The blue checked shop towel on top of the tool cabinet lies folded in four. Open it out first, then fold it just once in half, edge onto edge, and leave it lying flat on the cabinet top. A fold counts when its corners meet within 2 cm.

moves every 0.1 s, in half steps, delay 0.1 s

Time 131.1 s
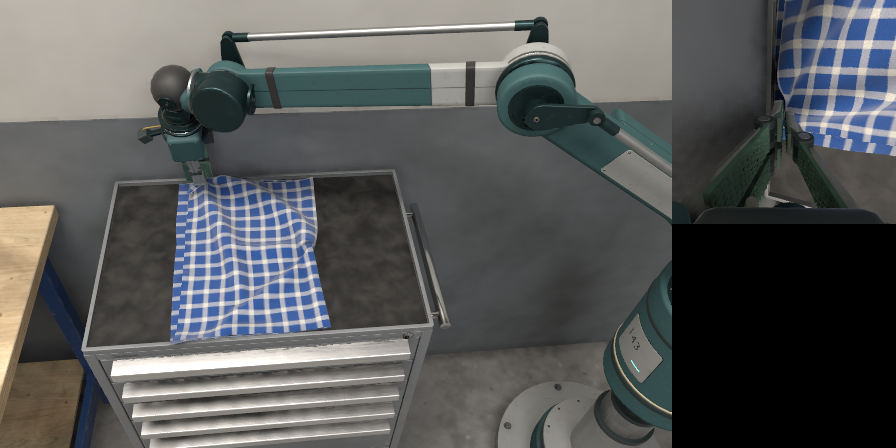C546 R428730505499597523512523403001e585631456

R497504504
R500498500501500502500
hold
hold
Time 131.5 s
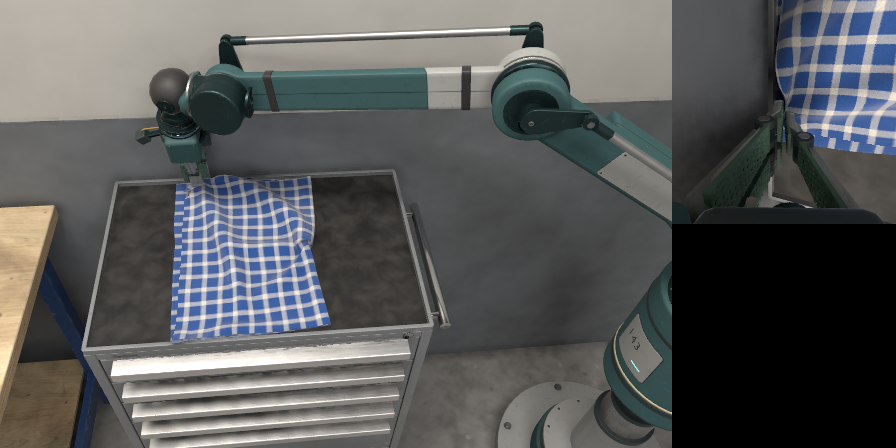C546 R427732506498597524511524404001e584632457

hold
R490504494
R477508487497498499500
R472508485
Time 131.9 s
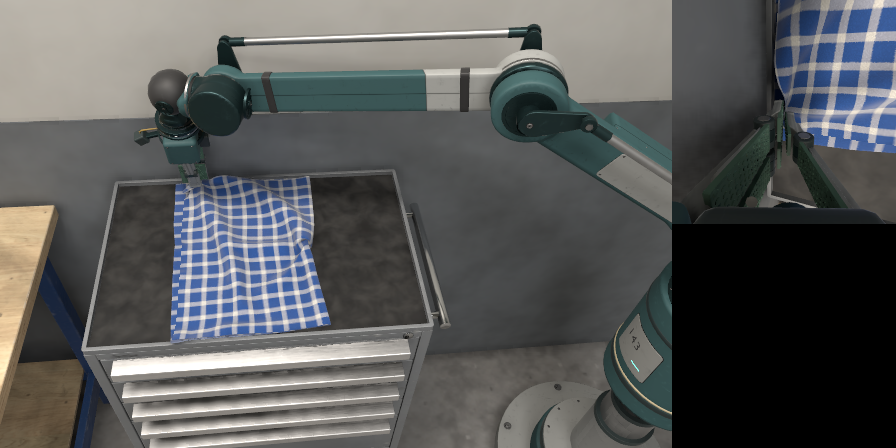C546 R425732505498597524511524403001e584633457

R478506489497498499500
R487504493
R496504497499500503500
hold
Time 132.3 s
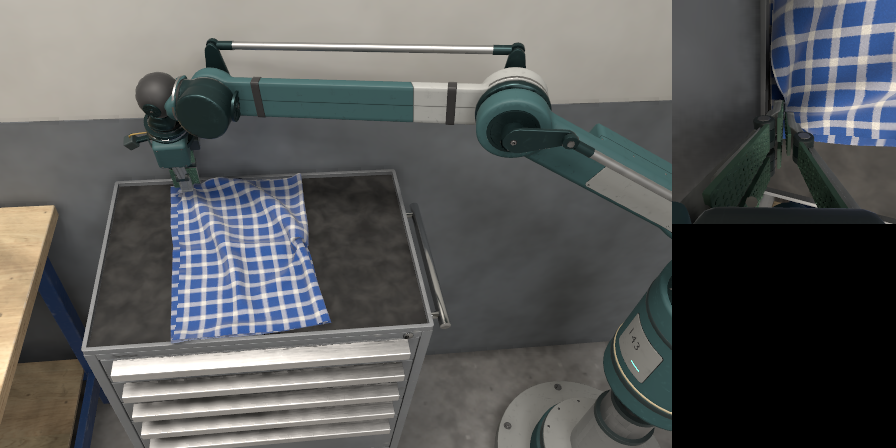C546 R421733503499598522512522403001e580641456

hold
hold
hold
R500500500500500500513
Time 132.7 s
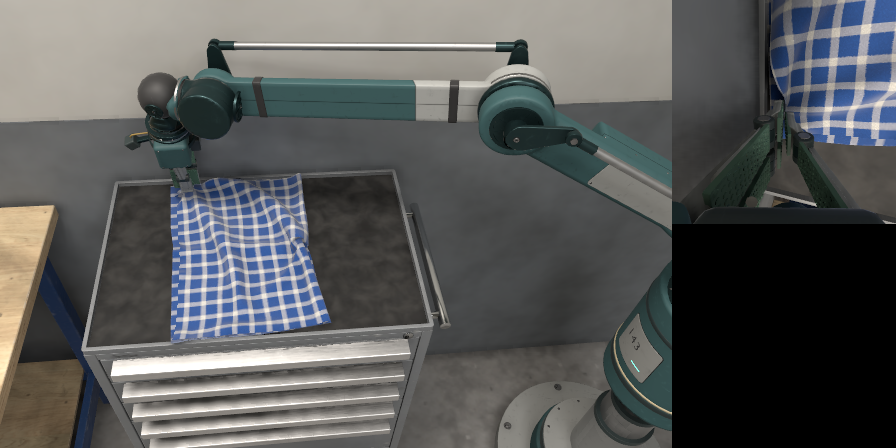C546 R421733503498598522512522403001e580640456

hold
hold
hold
hold
hold
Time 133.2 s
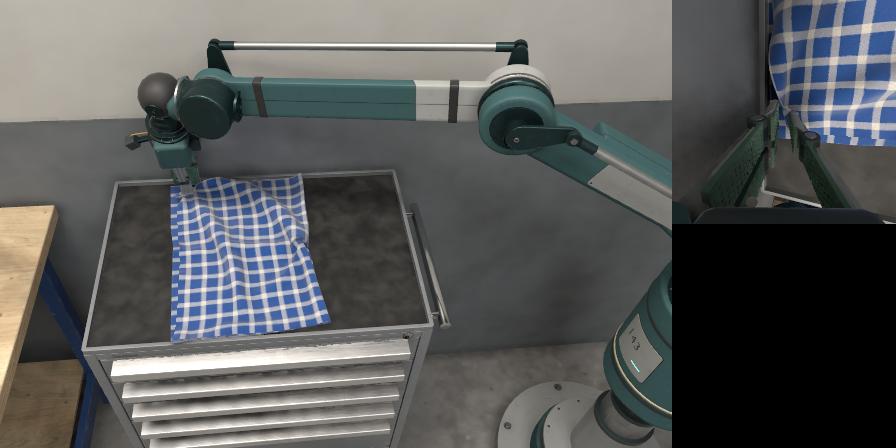C546 R421733503498598522512522403015e580640456

R496500505
R489498510
R484498513503500501500
R482500514505500502500
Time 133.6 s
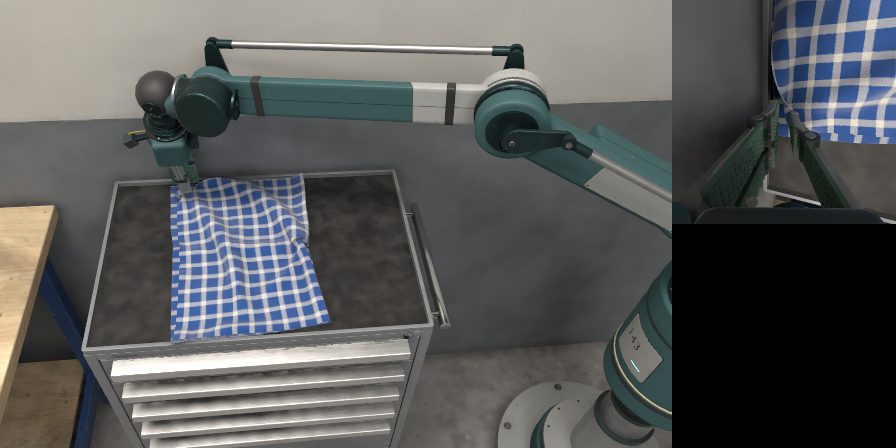C546 R420733505498598522512522403015e579643457

R480500513505498502500
R481496510504498500500
R485482506504500500500
R490468503
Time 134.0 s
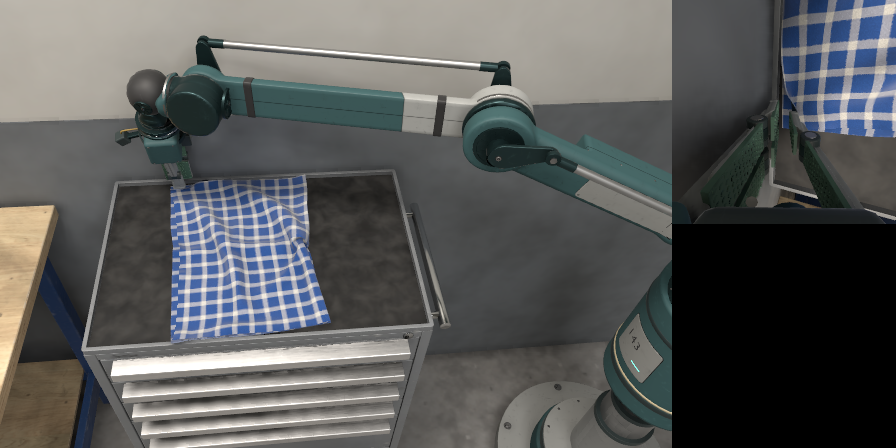C546 R415731507498597525513525404015e575654457

R501450497501500502500
R511438490496500502500
R526430480494500501503
R540434472491500500500
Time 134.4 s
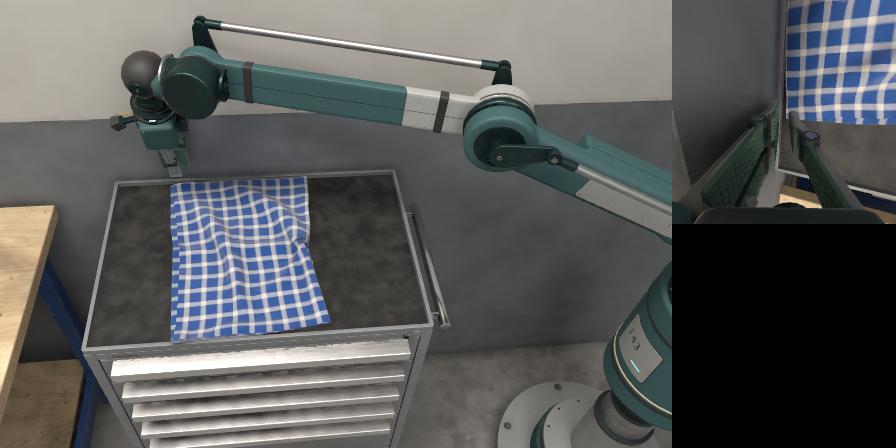C546 R417720506498597524512524404015e576651457

R550442462488498499521
R560462459488498499500
R567480456487498498500
R575486449485498497537
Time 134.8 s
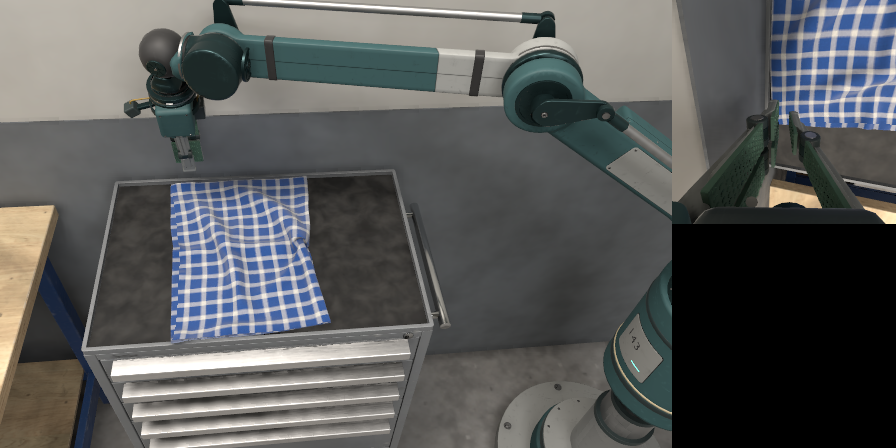C546 R431710496497599516514516402015e591620454

R581490444482498496500
R582488446482498496534
R572492453484498495500
R560494459486500494507
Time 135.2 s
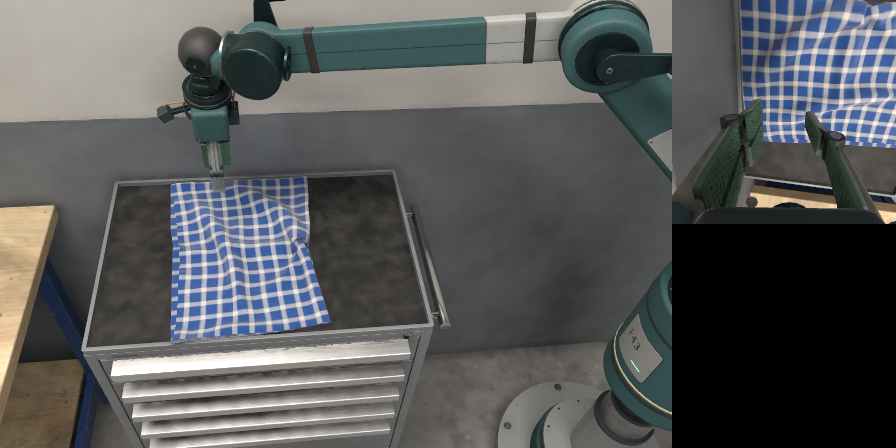C546 R446708486497600507516507401063e603604452

R549494468487500493500
R532496479
hold
hold
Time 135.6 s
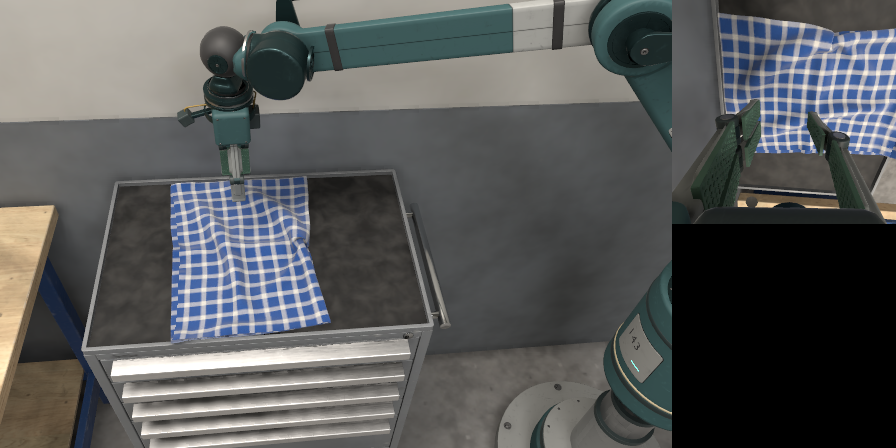C546 R455707480498600501516501401070e611595450

R499500503
hold
R506510490
R516526474497502499500
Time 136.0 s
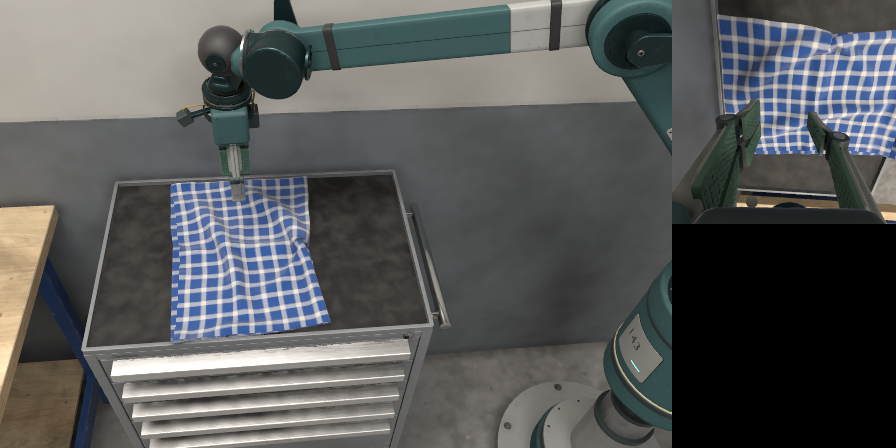C546 R456707479500600500516500401070e610596450

R527538457
R534548448499504498500
R537556442499506498503
R536562445498506496500
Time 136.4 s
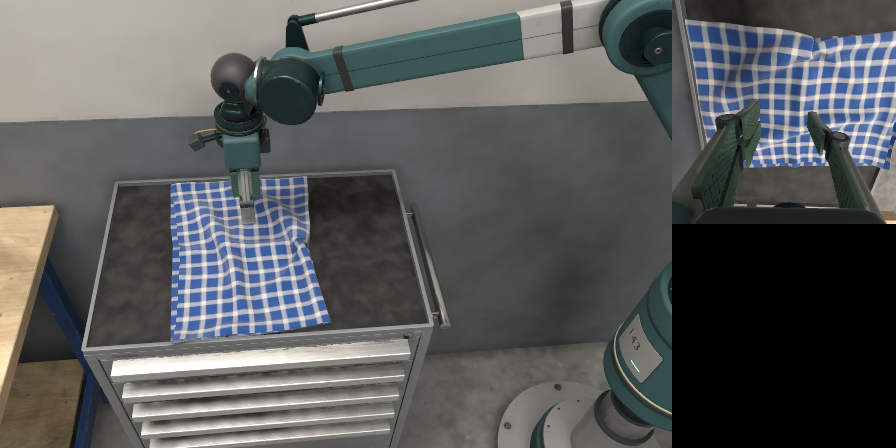C546 R462716470499600499513499401070e613593447

R531562456
R521562475
R515554490
R510542497
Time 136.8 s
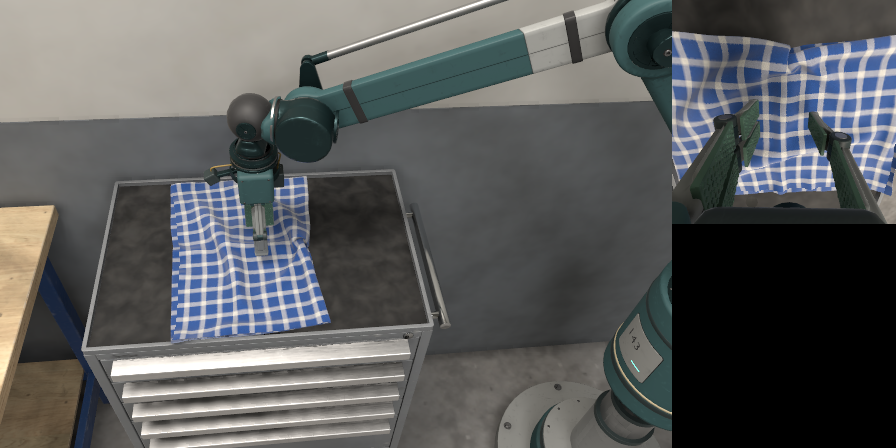C546 R468731462500600499511499401073e613592444

R513528500
R523512501
R533500503
R539498505
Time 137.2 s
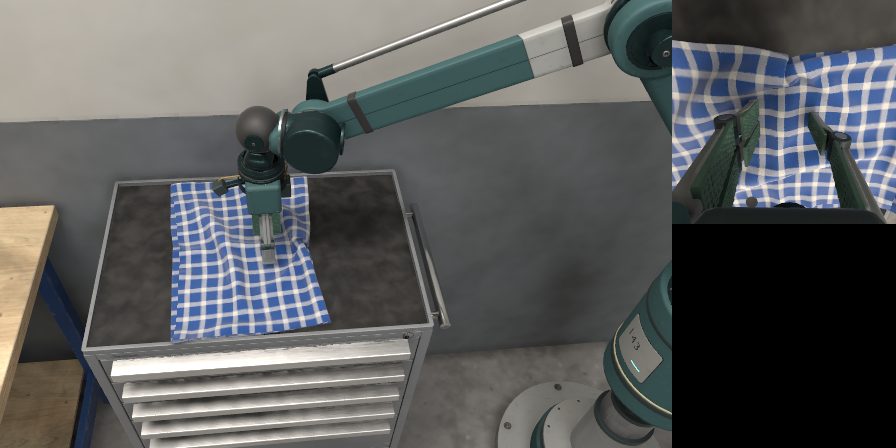C546 R473735462501600498511498401073e615591444

R540500504
R541500505499500498500
R541498505
R541498505
